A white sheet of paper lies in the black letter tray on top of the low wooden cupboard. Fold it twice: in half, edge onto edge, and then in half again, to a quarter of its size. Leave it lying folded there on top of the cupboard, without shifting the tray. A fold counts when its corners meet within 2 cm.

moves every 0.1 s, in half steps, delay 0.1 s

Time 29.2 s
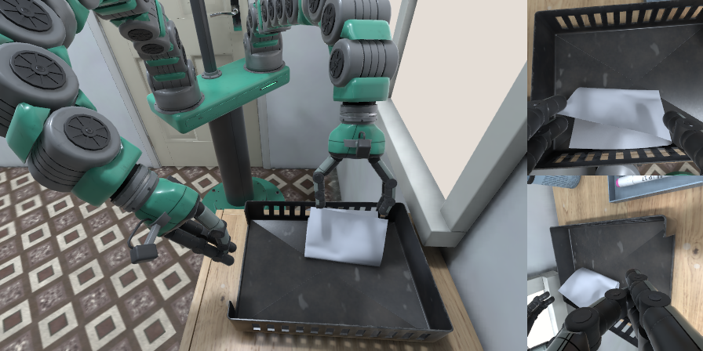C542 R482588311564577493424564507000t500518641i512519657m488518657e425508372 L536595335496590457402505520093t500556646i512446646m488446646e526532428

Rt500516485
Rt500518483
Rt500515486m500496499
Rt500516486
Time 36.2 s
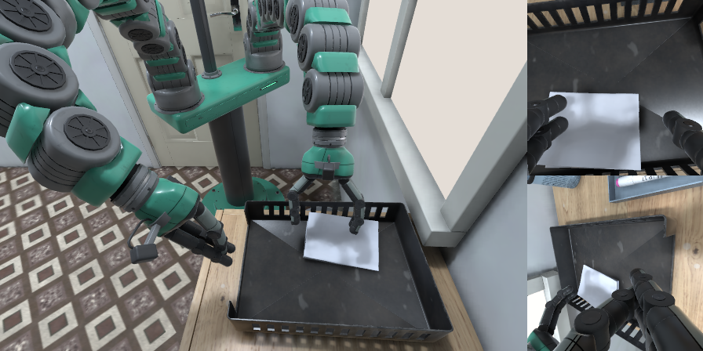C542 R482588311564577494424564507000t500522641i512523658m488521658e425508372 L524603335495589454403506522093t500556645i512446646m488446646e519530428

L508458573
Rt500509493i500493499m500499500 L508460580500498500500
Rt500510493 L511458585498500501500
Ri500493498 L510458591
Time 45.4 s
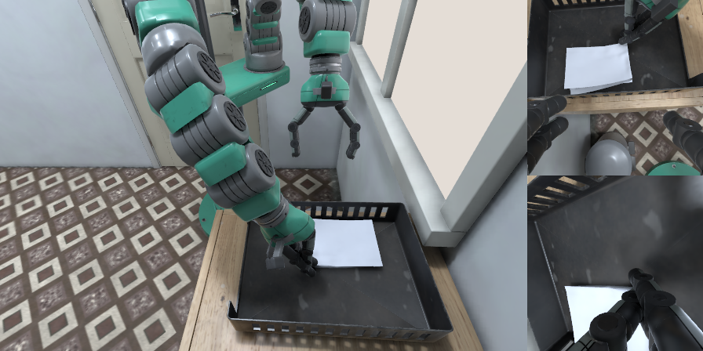C542 R519615318552585488418553521000t500524642i512522658m488519657e461522374 L527586364496588453402506519093t500556645i512446646m488446646e519499454

R503464512498500497500t500512491m500490499
R503482508t500513491i500488498
Rt500512491i500493498m500495499
Ri500495498m500495498
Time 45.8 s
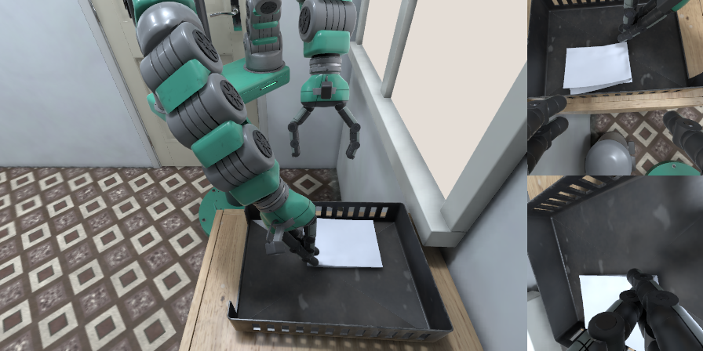C542 R520609320553584487419555520000t500524642i512520657m488521657e460516378 L527586364496588453402506519093t500556645i512446646m488446646e519499454

R497502499m500495498
Rt500511492i500494498m500493497
Rt500511492i500492497m500493497
Rt500511492i500493498m500491497
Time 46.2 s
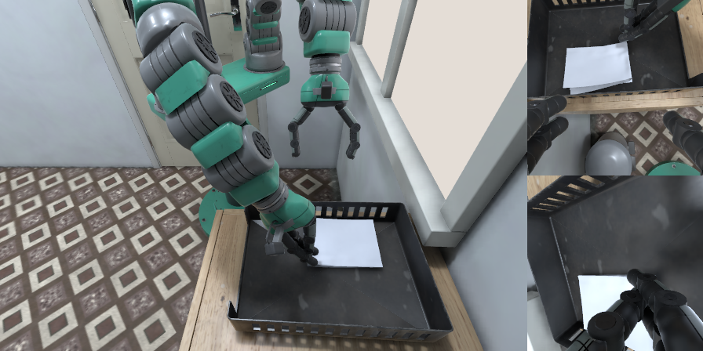C542 R519610320553584487419554520000t500526641i512520656m488520656e460516378 L527586364496588453402506519093t500556645i512446646m488446646e519499454

Ri500494499m500493499
Rt500510493
hold
Rt500509492i500494500m500493500
Rt500509493m500494499 L501502497
Rt500509493i500494499 L494516483501496487500
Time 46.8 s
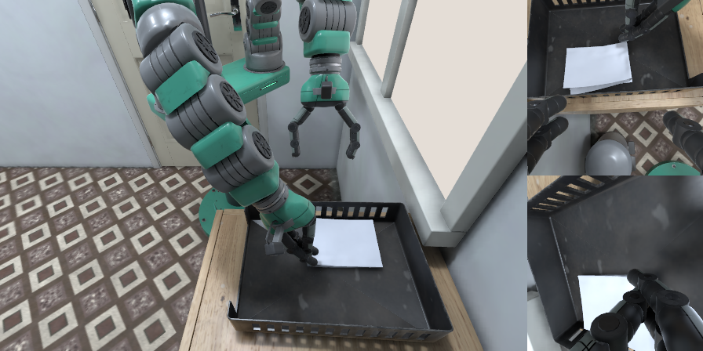C542 R519610320553584487419554520000t500526641i512520656m488520656e460517378 L527586364496588453402506519093t500556645i512446646m488446646e519499454

Rt500511490i500495499m500493499 L486532464504492473500
Rt500511491i500495499m500495500 L479542452504490465500
L481544451502490463500
Rt500510491i500495500m500493500 L480550454504490465500
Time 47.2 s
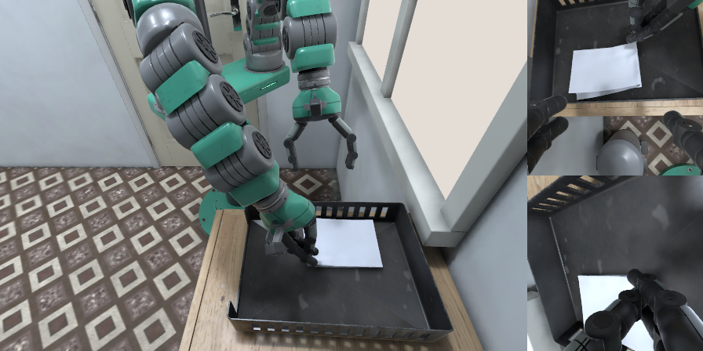C542 R519610320553584487419554520000t500525641i512520656m488521656e460516378 L525591357512589455403521515093t500556645i512446646m488446646e508505447

R500500500t500510490m500495500 L480546454504492465500
Ri500496500 L483550459502494470500
Rt500512490i500496500m500496499 L490552466499494477500
Rt500511491i500497500m500497499 L501558476498496482500
